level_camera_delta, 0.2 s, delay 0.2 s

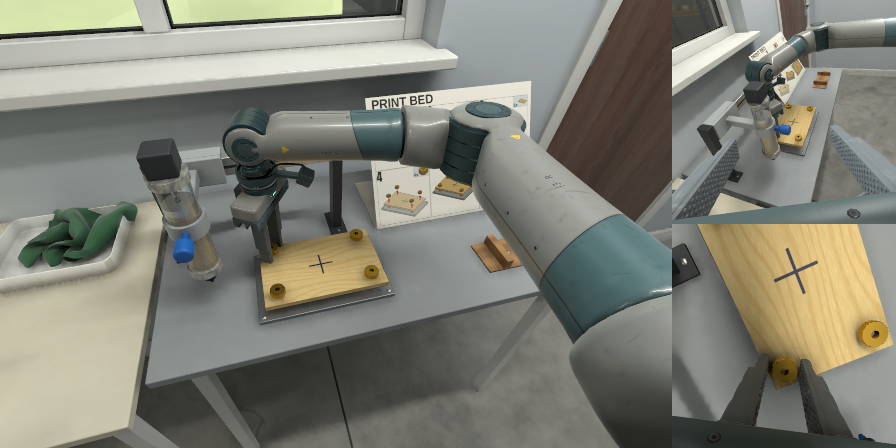R -132 517 459, -1 100 0, -30 0 -96, 36. L -383 182 181, 71 44 55, 62 0 -79, 110. Base. Head -14 44. Camera 573, 0 70 72, 100 0 0

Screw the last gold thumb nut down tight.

R500500500501500500464 L500500500 B500500500
